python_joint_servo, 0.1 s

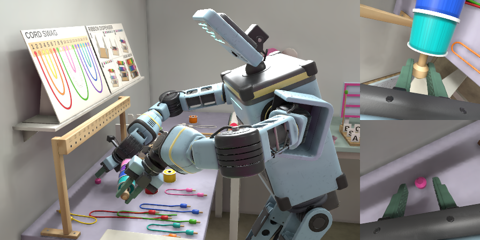R joints 100 17 -105 74 -145 77 105, 670 -173 60, 63 -39 -67, -51 -86 1, 45. L joints 121 55 -113 123 -136 61 -5, 541 239 164, 67 -4 -74, -74 -3 -67, 24. Torso joints 457. Base. Camera 432 1195 685, -7 -96 -29, -100 7 -2
right.servo_j([1.739, 0.305, -1.826, 1.298, -2.526, 1.349, 1.825])
right.gripper.move(0.045)
left.servo_j([2.109, 0.959, -1.973, 2.144, -2.373, 1.065, -0.083])
left.gripper.move(0.024)
torso.move(0.457)
base.move(0.000, 0.000, 0.000)

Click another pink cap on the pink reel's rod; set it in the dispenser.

right.servo_j([1.717, 0.288, -1.829, 1.243, -2.536, 1.314, 1.816])
left.servo_j([2.108, 0.961, -1.972, 2.144, -2.373, 1.060, -0.083])
left.gripper.move(0.000)
